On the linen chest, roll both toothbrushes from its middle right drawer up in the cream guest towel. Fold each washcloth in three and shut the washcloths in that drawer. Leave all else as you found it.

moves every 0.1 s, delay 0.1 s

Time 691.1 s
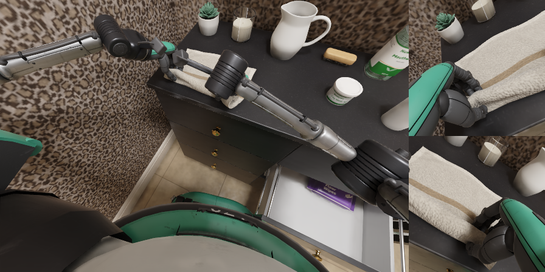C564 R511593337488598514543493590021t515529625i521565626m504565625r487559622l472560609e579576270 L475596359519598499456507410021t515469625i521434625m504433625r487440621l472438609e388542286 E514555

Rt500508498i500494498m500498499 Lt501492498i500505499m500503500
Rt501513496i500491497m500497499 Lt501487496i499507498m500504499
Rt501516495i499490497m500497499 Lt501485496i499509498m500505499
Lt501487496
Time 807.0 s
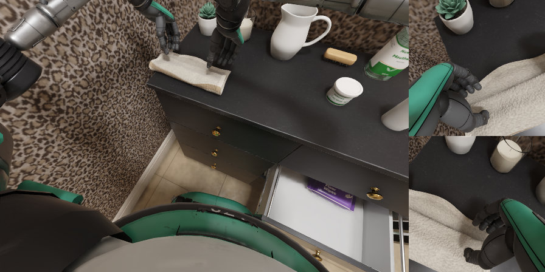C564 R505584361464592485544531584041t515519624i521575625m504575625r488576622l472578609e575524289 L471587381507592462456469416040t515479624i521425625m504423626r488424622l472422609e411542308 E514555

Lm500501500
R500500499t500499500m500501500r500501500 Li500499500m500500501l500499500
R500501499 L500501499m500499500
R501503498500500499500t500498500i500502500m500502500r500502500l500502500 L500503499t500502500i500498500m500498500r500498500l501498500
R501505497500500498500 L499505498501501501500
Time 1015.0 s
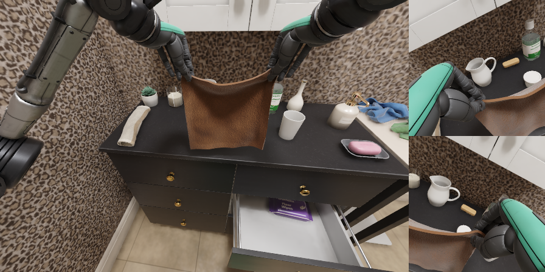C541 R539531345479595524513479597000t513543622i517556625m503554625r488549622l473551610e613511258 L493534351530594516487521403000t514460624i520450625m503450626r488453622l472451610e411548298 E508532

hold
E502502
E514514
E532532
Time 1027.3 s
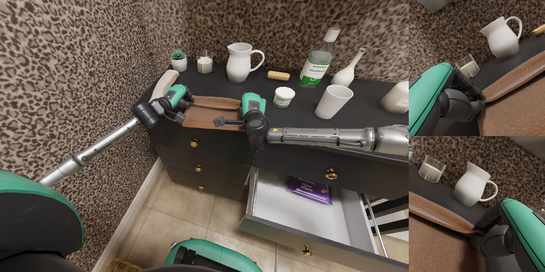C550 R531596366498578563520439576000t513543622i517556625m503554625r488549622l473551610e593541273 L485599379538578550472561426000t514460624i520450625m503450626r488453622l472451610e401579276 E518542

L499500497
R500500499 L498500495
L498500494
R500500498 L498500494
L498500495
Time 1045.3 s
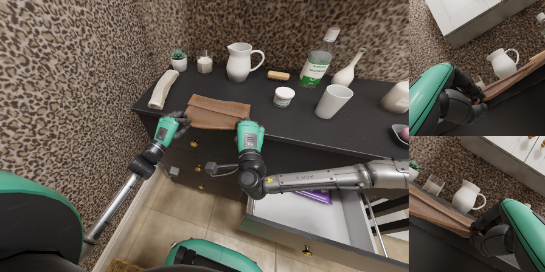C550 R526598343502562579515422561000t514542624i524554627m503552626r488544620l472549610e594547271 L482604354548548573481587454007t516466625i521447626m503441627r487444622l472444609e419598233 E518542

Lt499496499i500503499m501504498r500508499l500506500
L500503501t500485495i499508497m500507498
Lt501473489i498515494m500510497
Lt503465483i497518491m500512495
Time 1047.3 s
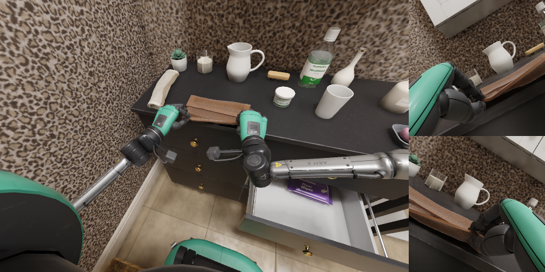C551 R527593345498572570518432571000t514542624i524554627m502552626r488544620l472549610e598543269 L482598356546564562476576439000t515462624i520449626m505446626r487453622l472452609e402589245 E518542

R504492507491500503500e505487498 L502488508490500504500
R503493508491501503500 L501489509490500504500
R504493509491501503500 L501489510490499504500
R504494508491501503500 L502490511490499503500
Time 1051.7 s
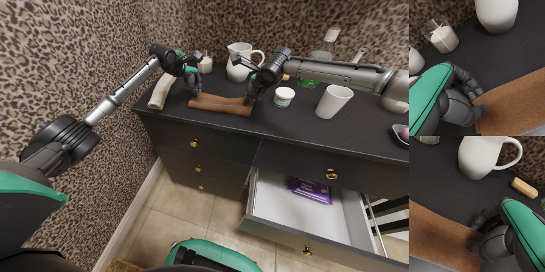C551 R536593375478597506531501595015t515531625i521561624m504561625r488560621l472561609e587532277 L492596392521597492470499405016t514469624i521437625m504438625r487438621l473437609e423565306 E518542

R500487502t500499500i500502501m500503500r500504500l500505500 L501487502t501502500i500498501m500497500r500497500l500496500
R499482500t500493500i500508500m500508500r500509500l500509500 L501483501t500507500i500493501m500492500r500492500l500492500
R499481499t500489500i500512500m500512500r500510500l500511500 L500481499t500512500i500489500m500488500r500489500l500489500
R500486499t500485500i500515500m500514500r500514500l500515500 L500487498t500514500i500486500m500486500r500486500l501488500
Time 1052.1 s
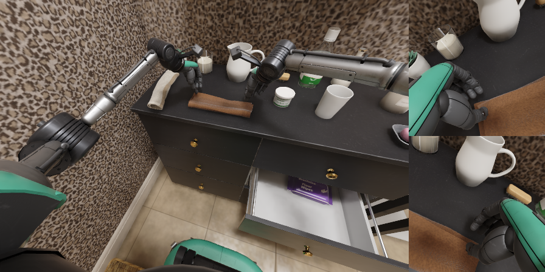C551 R536587375479598508531498595025t515527625i521567626m504567625r488568622l472570609e587530277 L492591392522597494469502405027t515474625i521432626m504432625r487431621l472430609e423564307 E518542

Rm500511500r500511500 L500494499l500491500
Ll500495500
Ll500497500
Rt500500499i500499500m500499500r500499500l500499500 Lt500501500
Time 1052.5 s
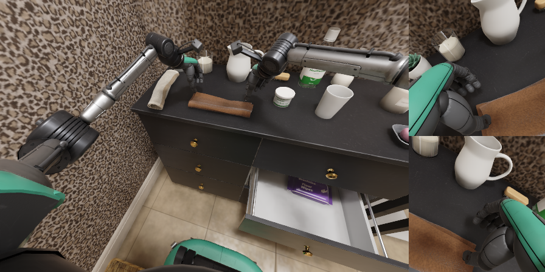C551 R536585375480598508530498595051t515514625i521580626m504580625r488580622l472582609e587528277 L492588392522597494469501405051t515486624i521420626m504420625r487420621l472418609e423563307 E518542

R498499499t500498500i500502500m500502500r500502500l500502500 L497498498501500500500
R495499498t500499500i500501500m500501500r500501500l500501500 L494496497t500501500m500499500r500499500
R491498496500500499500t500495500i500505500m500505500r500505500l501503500e496494502 L489493495501500499500
R489497495499500498500t500498500i500502500m500502500r500502500l500502500 L486491493502500498500t500501500i500499500l500499500e482496493
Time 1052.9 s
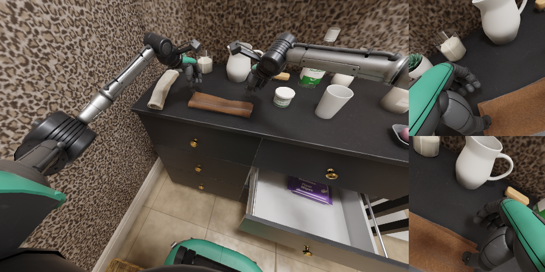C551 R535585375479598508531499595053t515513624i521581626m504581625r488582622l472584609e587528277 L491587392522597495469502405052t515487624i521420626m504420625r487419621l473417609e421563307 E518542

R486497495499500498500t500493500i500507500m500506500r500506500l500507499 L483490491503500498500m500499500
R484497495499500498500t500498500i500502500m500501500r500501500l500502500 L481488490t500501500i500499500r500499500
R484498496499500498500t500494500i500506500m500506500r500506500l500505499 L481487489502500498500
R484498497498500498500t500498500i500502500m500502500r500502500l500501500 L481486490503500498500t500501500i500499500m500499500r500499500l500499500
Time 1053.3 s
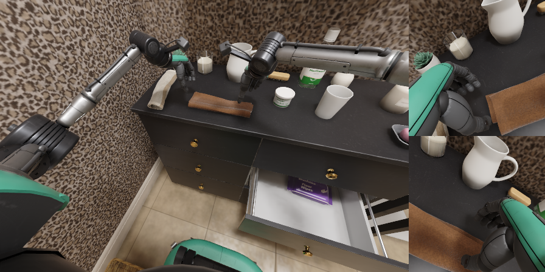C550 R530584373483598507530499595063t515508624i521586626m504586625r488586622l472589609e584526278 L484583388524597499470506405054t515488625i521419626m504419625r487418621l473416609e413562303 E518542

R484498499498500498500t500492500i500507500m500508500r500508500l500506498 L481487489503500498500t500501500
R484499499499500497500t500498500i500502500m500502500r500502500l500501500 L481486489502500498500t500501500i500499500m500499500r500499500l500499500
R484499500t500493500i500506500m500507500r500507500l500506498 L481487489502501498500t500501500
R484500500500500498500t500497500i500503500m500503500r500503500l500502499 L481486489502501499500t500502500i500498500m500498500r500498500l500499500
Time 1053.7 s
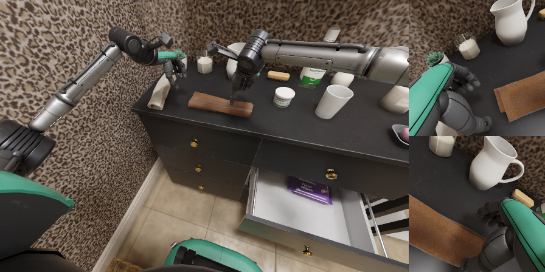C550 R523584372486599505531500595074t515502625i521592626m504592625r488592622l472593608e579526280 L476578384528596503470511405056t515488625i521418626m504418625r487417621l473415609e404560297 E518542

R484500501499500498500t500492500i500508500m500508500r500508500l500506497 L481486488503500499500
R484501502499500498500t500497500i500503500m500503500r500503500l500503499 L482486488503500498500t500502500i500498500m500498500r500498500l500499500
R483501502499500498500t501493500i499505500m500507500r500507500l500506497 L483486488502500498500l500499500
R483502502500500498500t501497500m500503500r500503500l499505498 L483486488502500498500t500502500i500499500m500499500l500499500
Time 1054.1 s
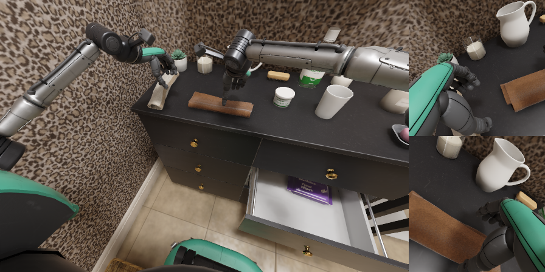C550 R516584373488599503531500595088t515495625i521598626m504598626r487599622l473597606e572526282 L468572379530595507470516406060t515490625i521416626m504416625r487415621l472414609e395556291 E518542

R485502502500500498500t500494499i500506499m500507500r500506500l499506497 L485487488502501498500t500501500l500499500
R487502502500500498500t500498499i500503499m500503499r500503500e486508503 L487488489502501499500t500501500i500499500m500499500r500499500l500499500
R490501502t500496499i500503499m500504500r500504500l500503498e489510503 L490490492502500499500
R493501502500500499500i500503499e492508502 L493493494
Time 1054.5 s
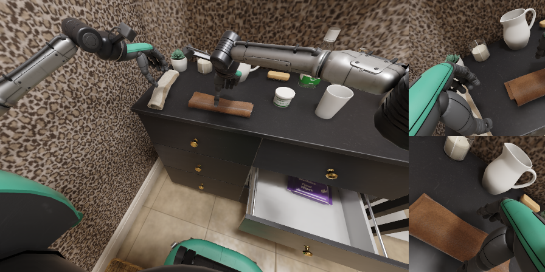C551 R510585373491600503531500595096t515490624i521603625m504604625r487605622l472603603e565528284 L462566375532594510470520407062t515491625i521415626m504415625r487415621l472412609e388548284 E518542

Re495504501 L497496497
R499500501
hold
hold
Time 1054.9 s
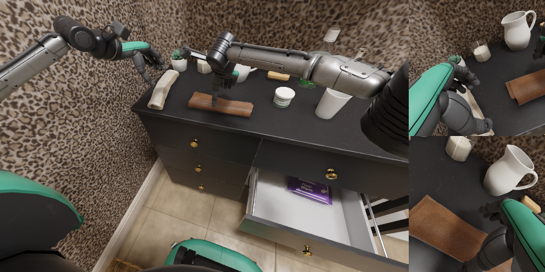C550 R509585374492600503531500595096t515488623i521606624m504606626r487607622l473602604e563530284 L461565374532594511471521407062t515492625i521415626m504415625r487414621l472412609e386545282 E518542

R500503500
R501506502e500508500
R502510503e499514500
R502513503e498518500
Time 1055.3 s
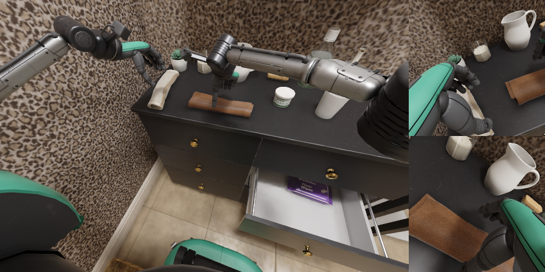C551 R510587375492600503531500595096t515488623i521606624m504606626r487607622l473602604e563531284 L461565374532594510471520407062t515492625i521415626m504415625r487414621l472412609e386545282 E518542

R502515503e498517500
R501516501e498514500
R501515500
R500513500
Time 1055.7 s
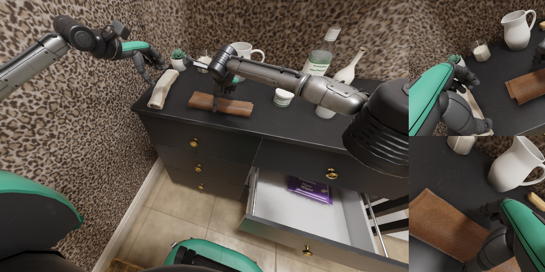C551 R510593375491600503531500595096t515488623i521606624m504606626r487607622l473602604e562538284 L461565374532594510471520407062t515492625i521415626m504415625r487414621l472412609e386545282 E518542

R501512500
R500509500
hold
hold
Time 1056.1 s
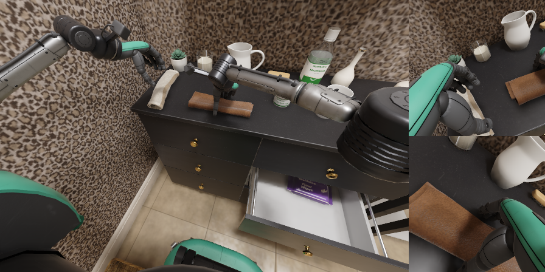C551 R510598376491600503531500595096t515488623i521606624m504606626r487607622l473602604e561541284 L461565374532594511471521407062t515492625i521415626m504415625r487414621l472412609e386545282 E518542

R500499499
Rt500505501i500495501m500495499r500495500l499499501
hold
Rm500496500
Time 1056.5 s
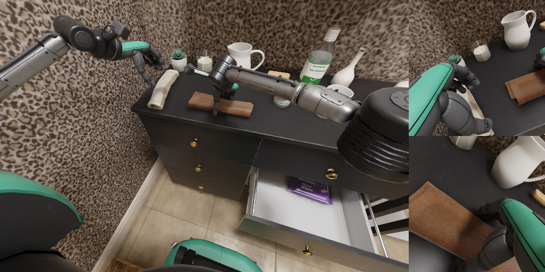C551 R510598376491600503531500595096t515490624i521603625m504603625r487604622l472601604e562541284 L461565374532594510471521407062t515492625i521415626m504415625r487414621l472412609e386545282 E518542

hold
Rt500506500i500495500m500494500r500496500l500497501
Rt500506501i500497501m500498500r500494500l500496502
Rt500503500i500498500m500499500r500499500l500501500
Rt500502500i500499500m500499500r500496500l500499501
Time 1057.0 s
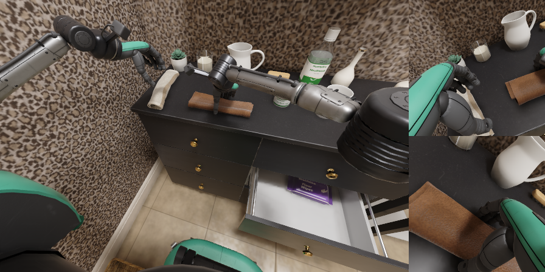C551 R510598376491600503531500595085t515498624i521598626m504598625r487597622l472598606e562541284 L461565374532594510471521407062t515492625i521415626m504415625r487414621l472412609e386545282 E518542

Rt500506501i500496500m500497500r500494500l501495502
Rt500502500i500499500m500498500r500499500l500498501
Rt500504500i500496500m500495500r500497500l500497501
Rm500495500r500497500l500498501
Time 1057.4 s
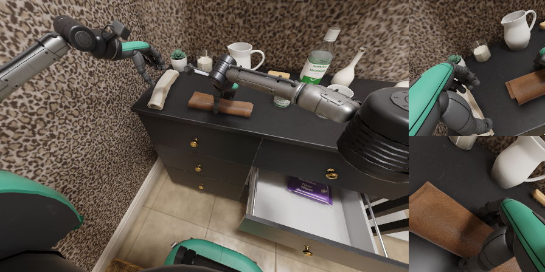C551 R510598376491600503531500595079t515501625i521595626m504596625r487595622l472595607e562541284 L461565374532594510471521407062t515492625i521415626m504415625r487414621l472412609e386545282 E518542

Rt500504500i500491500m500490500r500490500l500493502
Rt500504500i500496500m500495500r500496500l500493502
Rt500509500i500493500m500492500r500493500l500492501
Rt500510500i500491500l500494500
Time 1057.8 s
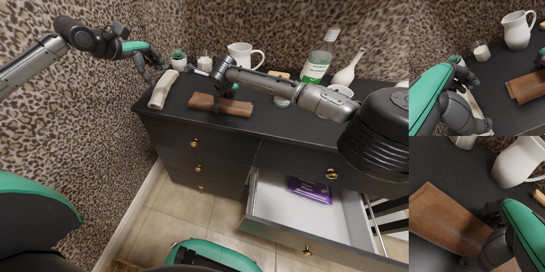C551 R510598376491600503531500595067t515506625i521588626m504588625r488587622l472588609e562541284 L461565374532594510471521407062t515492625i521415626m504415625r487414621l472412609e386545282 E518542

Rt500510500i500489500m500490500r500490500l500491500
Rt500505500i500493500r500493500l500497500
Rt500505500i500499500m500498500r500494500l500497500
Rt500511498i500496499m500497499r500495500l500496500
